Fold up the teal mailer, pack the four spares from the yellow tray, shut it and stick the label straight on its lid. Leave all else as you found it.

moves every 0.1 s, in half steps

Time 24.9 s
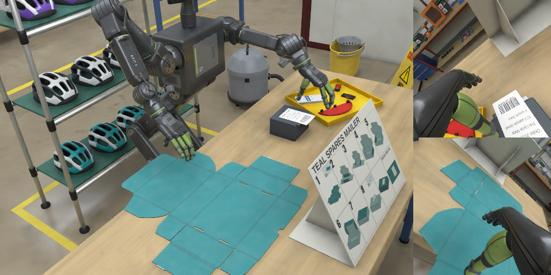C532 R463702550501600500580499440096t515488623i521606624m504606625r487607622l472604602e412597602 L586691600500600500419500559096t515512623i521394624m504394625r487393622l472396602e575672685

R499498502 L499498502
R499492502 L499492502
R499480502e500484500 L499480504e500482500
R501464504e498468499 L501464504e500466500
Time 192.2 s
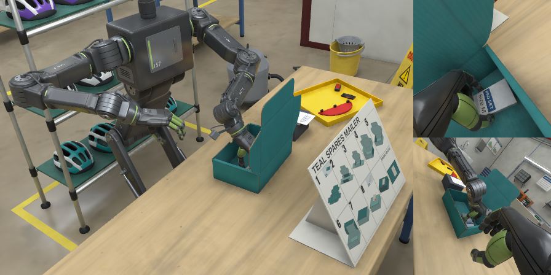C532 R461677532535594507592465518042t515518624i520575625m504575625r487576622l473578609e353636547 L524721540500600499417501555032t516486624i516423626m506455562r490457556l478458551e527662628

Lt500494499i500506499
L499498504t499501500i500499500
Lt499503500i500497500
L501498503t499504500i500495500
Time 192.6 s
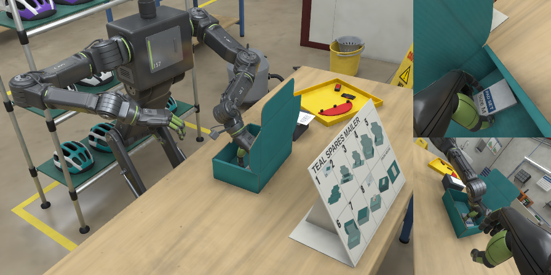C532 R461677532535594507592465518042t515518624i520575625m504575625r487576622l473578609e353636547 L524721540500600499417501555035t515488624i516421625m506455562r490457556l478458551e527662628

Lt500509500i500489500m500501505r500500503l500502504
Li499488500m500501506r500501504l500501503
Lt500504500i499489499m500500506r500502507l501502506
L499492504i499496500m500500506r500501504l500500503
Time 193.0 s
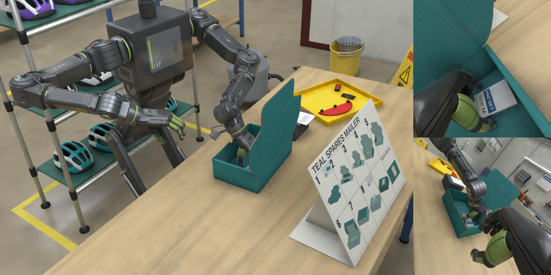C532 R461677532535594507592465518042t515518624i520575625m504575625r487576622l473578609e353636547 L524721540500600499417500555048t515496625i515410626m506456567r490458559l478459554e527662628

L498468506i500502500m500500505r499499504l500500503
L500438506m500501505r500500502l500500502
L496412511r500500502
L494398517500498500500e519450500
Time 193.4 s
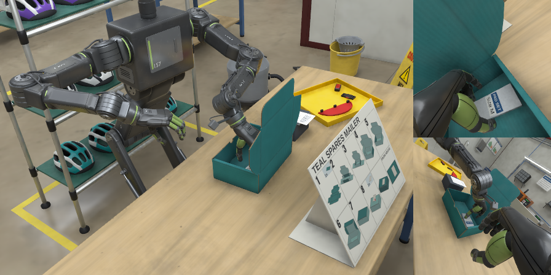C532 R461677532535594507592465518042t515518624i520575625m504575625r487576622l473578609e352636547 L524712541500600499417500555047t515496624i515410625m506456573r490458564l478460558e530657628

L503414535500492500500r500501501l501500501
L516440557500486500500r500501501
L531466579502480501500
L543484594502476501500r500500501l500501501
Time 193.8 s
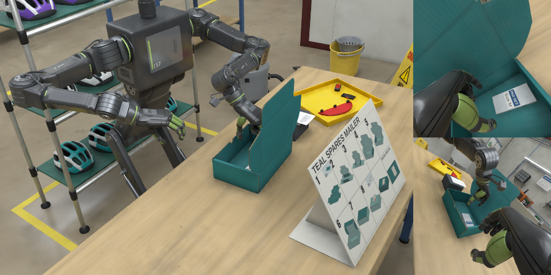C532 R461677532535594507592465518042t515518624i520575625m504575625r487576622l473578609e353636547 L526695550500600499413501549047t515496624i515411625m506457574r490460565l479460559e538652634

L548494598502474501500e548502562
L550496598502474501500e545502565
L549492600502472501500e542502568
L549490602500472500500e542486572
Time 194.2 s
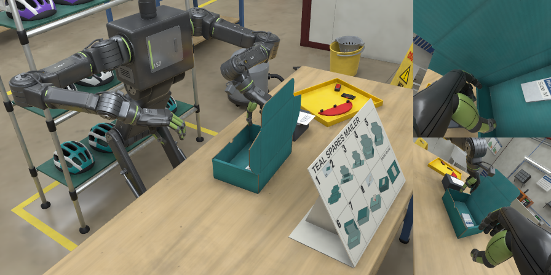C532 R461677532535594507592465518042t515518624i520575625m504575625r487576622l473578609e352636547 L537694574500600499404501529047t515496624i515411625m506457574r490459566l479461560e548652649

L551492601500472500500e542462574
L554494600502472501500e537446575
L551494596502474501500e529452574
L549494594502474501500e523456574
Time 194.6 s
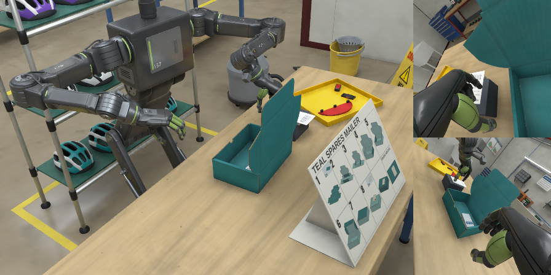C532 R461677532535594507592465518042t515518624i520575625m504575625r487576622l473578609e352637547 L548692595501600499400501509047t515496624i515411625m506457574r490459566l479461560e556643666

Re503494499 L553494589501472503500e516470574
L562494583501474503500e511492576
R501496503500500500500 L573500577502476501500e507498575
L579510570502476501500e503502565
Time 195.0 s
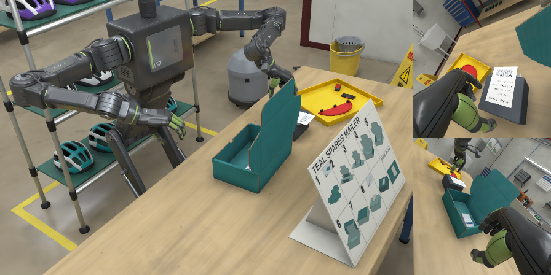C532 R461677532535594507592465518042t515518624i520575625m504575625r487576622l473578609e353636547 L562692613500600499401500489047t515496624i515411625m506457574r490459566l479461560e559639683

L583508565500476500500e499502561
L585508564501476498500e498500554
L584510568501476498500
L582512569500476500500
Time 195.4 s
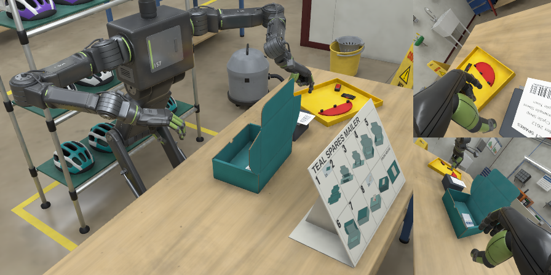C532 R461677532534594507592465518042t515518624i520575625m504575625r487576622l473578609e353636547 L580694627500600500404500471047t515496624i515411625m506457574r490459566l479461560e558640696

L583510565500478500500
L586506562501478498500
L587508565501476498500
L587510567498476499500
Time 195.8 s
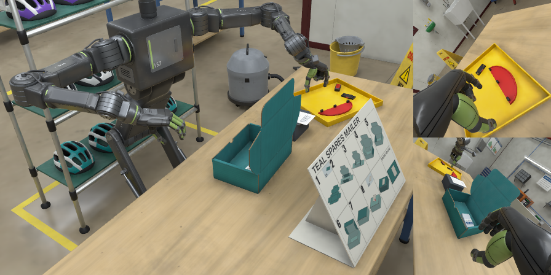C532 R461677532534594507592465518042t515518624i520575625m504575625r487576622l473578609e353636547 L599696642500600500411500454047t515496624i515411625m506457574r490459566l479461560e557641704

L585510566498476499500
L585508566501476498500
L587510567501478498500
L589512567501478498500e504504482
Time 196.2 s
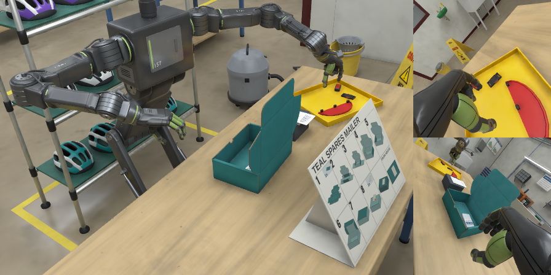C532 R461677533534594507592465518042t515518624i520575625m504575625r487576622l473578609e353636547 L619699656500600500421499439047t515496624i515411625m506457574r490459566l479461560e557642705

L587512567501476498500e506502470
L579510560501478498500e508502460
L546504538501486498500e503504473
hold
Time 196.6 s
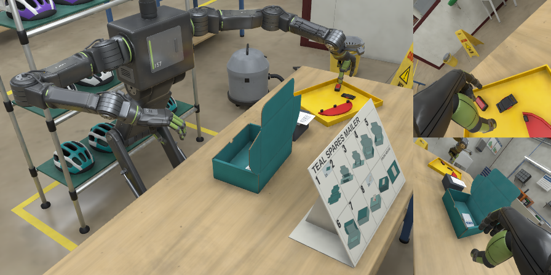C532 R462677532534594507592465518042t515518624i520575625m504575625r487576622l473578609e353636547 L635702669499600500431499428047t515496624i515411625m506457574r490459566l479461560e558643699

hold
L496498499
hold
L499504497t500495500i500506500
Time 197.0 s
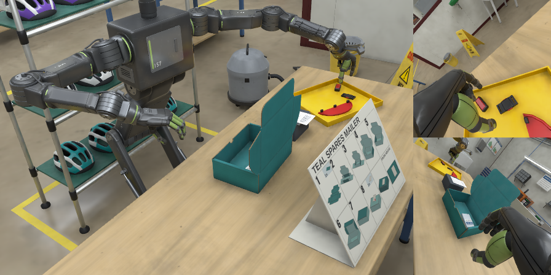C532 R461677533534594507592465518042t515518624i520575625m504575625r487576622l473578609e352636547 L635702669500600500431500428047t515496624i515411625m506457574r490459566l479461560e558643699

L504532489500490500500t500499500i500502500
L510560478500480500500t500491500i500509500m500500498r500500499l500500499
L510566478500482500500t500496500i500505500m500499500r500501500l501500500
L507556486500488500500
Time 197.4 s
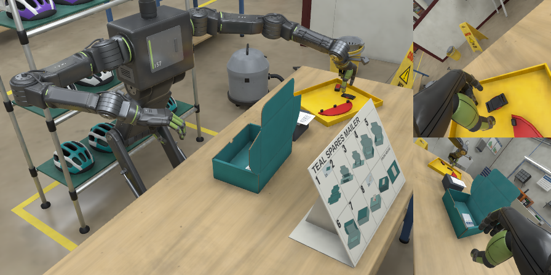C532 R461677532534594507592465518042t515518624i520575625m504575625r487576622l473578609e353636547 L636713665500600500439500421037t515489625i515418625m506457573r490460565l479461559e558649687

L502544494t500497500i500503500m500500501r500500501
L497532501499498497500
L496516505t500497500
Lt500497500i500505500
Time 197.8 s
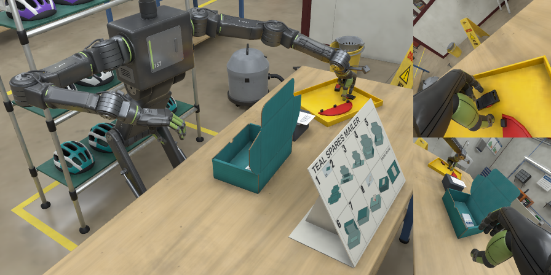C532 R461677533534594507592465518042t515518624i520575625m504575625r487576622l473578609e352636547 L637720665500600499441500419033t515487625i515421625m506456574r490460566l479461560e557653682

Lt501488498i501513498m500500498r500500497l500500498
Lt502480497i502521496m500500497l500500497
Lt500501500i499496500m500500501r499500500l499500500
Li499489501m500500502r500500502l500500502
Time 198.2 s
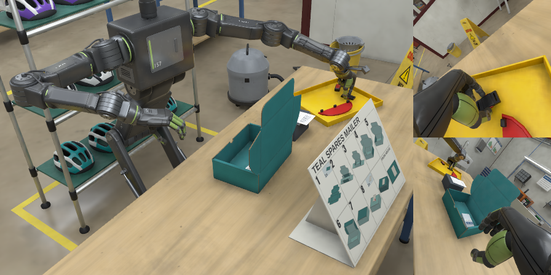C532 R461677532534594507592465518042t515518624i520575625m504575625r487576622l473578609e353636547 L637721664500600500441500419014t516475623i516434624m506457572r490460564l479461558e557653682

Lt499504501i499496501l500500502
Lt501489498i501512498m500500498r500500499l500500499
Lt502478496i503523496m500500497r500500497l501500497
Lt502477494i503522494m500500497
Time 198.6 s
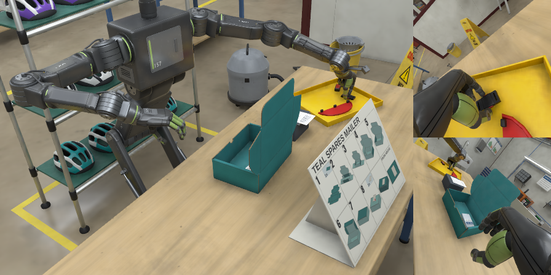C532 R461677533534594507592465518042t515518624i520575625m504575625r487576622l473578609e352636547 L637721664500600499441500419013t516474623i516435624m507457572r490460565l479461558e557653682

Lt499501501i499498501m500500502r500500501l500500501
Lt500493499i500506499m500500501r500499500l500500501
Lt501484496i501514496m500500497r500499498l500499499
Lt502480494i502518494m500500497r500500497
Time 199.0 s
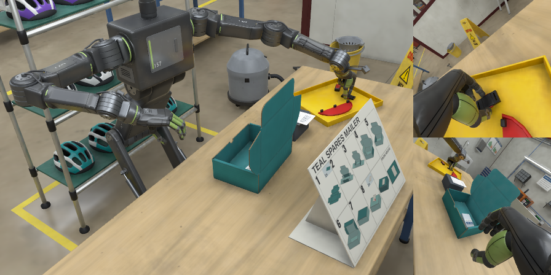C532 R461677532534594507592465518042t515518624i520575625m504575625r487576622l473578609e352636547 L637720664500600499441500419012t515473624i516435625m507457572r490459564l479461558e557653682

Lt502479493i503520493m500500497r500500497l501499497
Lt502479494m500500497r500500497
Ll500500498
Lt502480494m500500497r500500497l500500498
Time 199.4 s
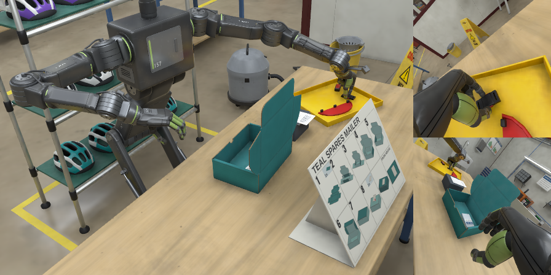C532 R461677532534594507592465518042t515518624i520575625m504575625r487576622l473578609e352636547 L637720664500600499441500419011t515472624i516435625m507456568r490459560l479460555e557653682

Lm500500497l500500498
hold
Lm500500497r499499498l500499498
hold
hold
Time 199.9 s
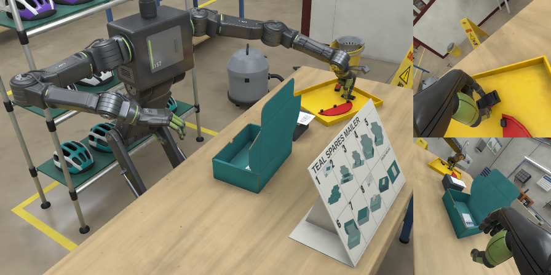C532 R461677532534594507592465518042t515518624i520575625m504575625r487576622l473578609e353636547 L637720664500600499441500419011t515472624i516435625m507456563r490459557l478459552e557653682

Lm500499499r500499499l500499499
hold
L499500502
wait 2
L499476502500502500500
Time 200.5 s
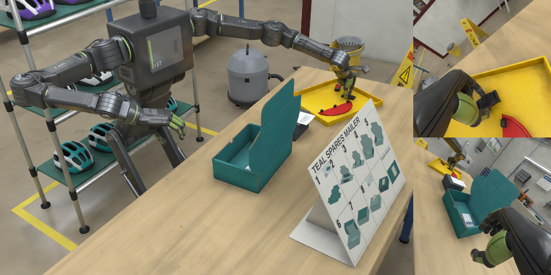C532 R461677532534594507592465518042t515518624i520575625m504575625r487576622l473578609e353636547 L637721664501600499441500419012t515472624i516435625m507455563r490458556l478458551e557653682

L500448500500504500500
L501416503500512500500
L496400499500520500500e506450549
L468420482500524500500e504456554
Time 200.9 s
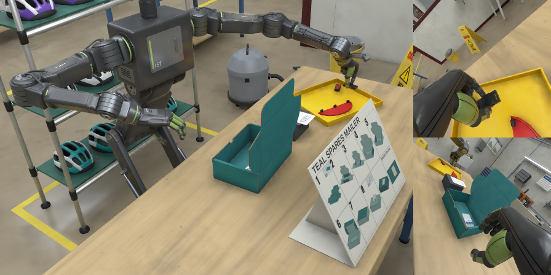C532 R461677533534594507592465518042t515518624i520575625m504575625r487576622l473578609e352636547 L637705664501600500434500425012t515472624i516435625m507455563r490458556l478458551e558645690

L437454463499524502500
L417476447499524502500
L409486440500526500500
L408490438500526500500
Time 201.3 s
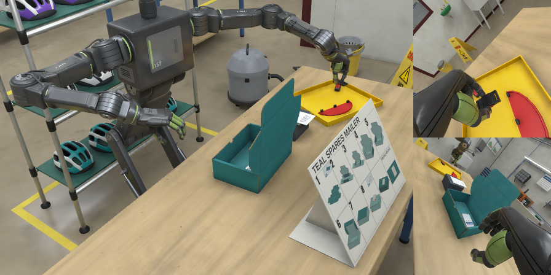C532 R461677533534594507592465518042t515518624i520575625m504575625r487576622l473578609e353636547 L621698653501600500421501439012t515472624i516435625m507455563r490458556l478458551e557642701

L406490437499524502500
L405490439499524502500e501494498
L404490443499526502500e501490496
L408486442499526502500
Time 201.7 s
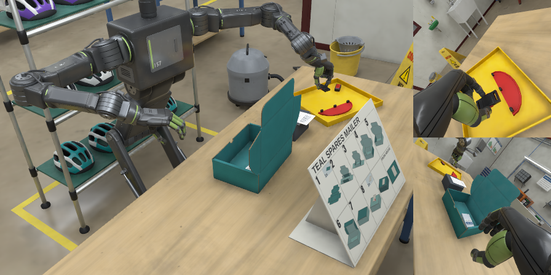C532 R461677532534594507592465518042t515518624i520575625m504575625r487576622l473578609e353636547 L601695640501600499411501455012t515472624i516435625m507455563r490458556l478458551e557640703

L409486440499524502500
L409486438499524502500
L410490436501526503500
L410492436502524501500e506494447
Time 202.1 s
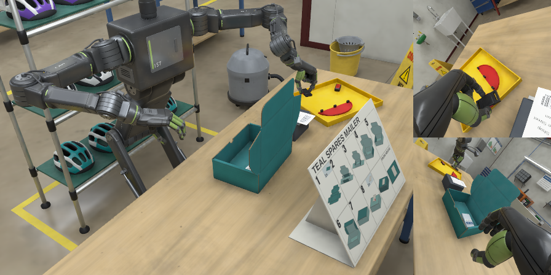C532 R461677532534594507592465518042t515518624i520575625m504575625r487576622l473578609e353636547 L584693628501600499404500470012t515472624i516435625m507455563r490458556l478458551e558641696

L408494436500524500500
L406490435499526502500
L406488435499526502500
L420490433500528500500
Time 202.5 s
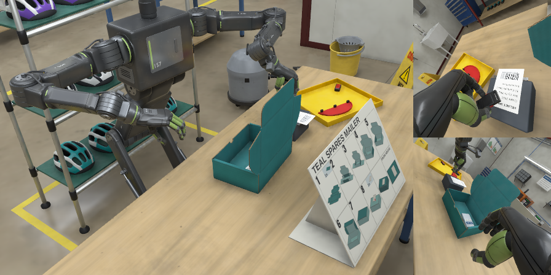C532 R461677532534594507592465518042t515518624i520575625m504575625r487576622l473578609e353636547 L561691611500600500400500492012t515472624i516435625m507455563r490458556l478458551e559640682

L438496429500530500500e492492432
L455500425499534502500
L466502422499538502500
L470502424498538499500
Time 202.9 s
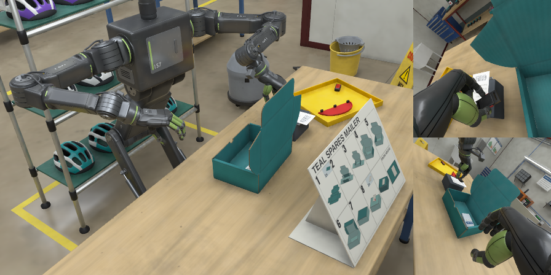C532 R461677532534594507592465518042t515518624i520575625m504575625r487576622l473578609e353637547 L550691594500600500402500518012t515472624i516435625m507455563r490458556l478458551e557640668

L468504427498538499500
L467506425497538501500
L470508424497536501500e483502453
L472516424498532499500e479504450
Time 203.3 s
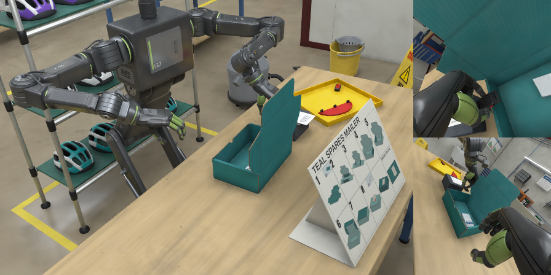C532 R461677532534594507592465517042t515518624i520575625m504575625r487576622l473578609e353636547 L543693576500600500411500545012t515472624i516435625m507455563r490458556l478458551e553641657

L475528427498526499500e476516449
L483558441500514500500e474532453
L492578457e475540462
L497592480e480552478
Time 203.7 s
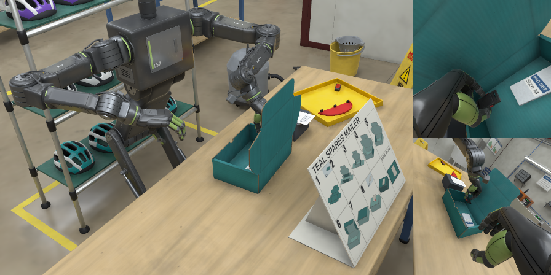C532 R461678532534594508592465518042t515518624i520575625m504575625r487576622l473578609e353636547 L539705562500600501417500555012t515472624i516435625m507455563r490458556l478458551e548646647

L499584496e486548491
L501566504e491536497
L500544506498500499500e494526500
L501520504e496512499
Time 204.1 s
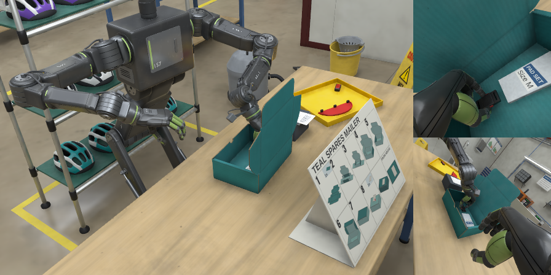C532 R461677532534594507592465518042t515518624i520575625m504575625r487576622l473578609e353636547 L539719562500600500417500555012t515472624i516435625m507455563r490458556l478458551e545654646

Lt503480494r500499500
hold
hold
hold
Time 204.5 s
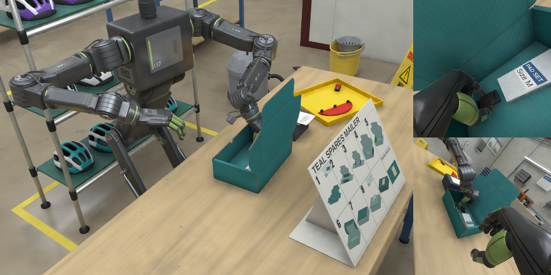C532 R461677532534594508592465518042t515518624i520575625m504575625r487576622l473578609e352636547 L539720562500600500417500555012t516472624i516435625m507455563r490457556l478458551e545655646

hold
hold
L503498503
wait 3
L499496502t501490497i501511497
L501496503t500499500i500501500
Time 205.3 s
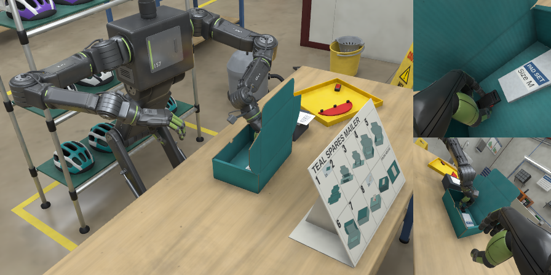C532 R461677532534594508592465518042t515518624i520575625m504575625r487576622l473578609e353636547 L539720562500600500417500555012t516472624i516435625m507455563r490457556l478458551e546655646

L501496503t500502500i500498500
L501496503t500504500i500496500
Lt500508500i500492500m500501503r500501502l500501501
Lt500508500i500491500m500501506r500501504l500500503
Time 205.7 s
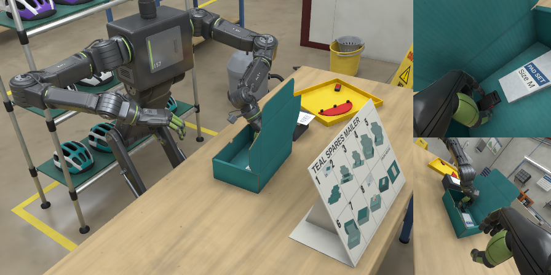C532 R461677532534594508592465518042t515518624i520575625m504575625r487576622l473578609e353636547 L539720562500600500417500555021t516478624i516428625m507456564r490458557l478459551e546654646

Lt499505500i499495500m500500507l500501503
Lm500500506r500501507l501502506
L499482502m500500506r500501505
L497456503r500501505l500500503
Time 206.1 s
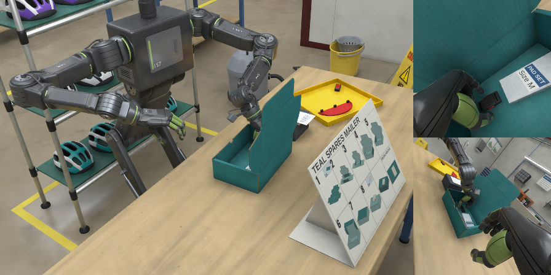C532 R461677532534594508592465518042t515518624i520575625m504575625r487576622l473578609e353636547 L539717561500600500417500555026t515482624i515425625m507457572r490459564l479461558e546654646

L494426504i500500501l500500502
L488406509e509454503
L493410525e514452514
L508432549500498500500e523462536
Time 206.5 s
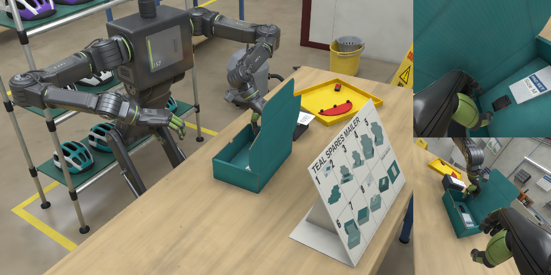C532 R461677532535594508592465518042t515518624i520575625m504575625r487576622l473578609e353636547 L538701564500600499417501555026t515482624i515425626m507457574r490460566l478461559e548645648

L523454574500496500500e531474558
L533470592500496500500e536480578
Re503506499 L539480601499496502500
L542486604501496503500
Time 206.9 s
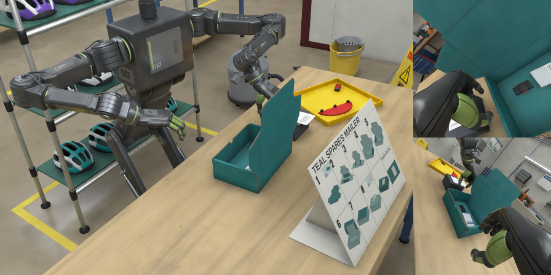C532 R461677532534594508592465518042t515518624i520575625m504575625r487576622l473578609e353637547 L545693585500600498415501552026t515482624i515425626m507457574r490460566l478461559e556640665

L543482600502494501500
L540488601502494501500
L544488598500496500500
L554494593500496500500
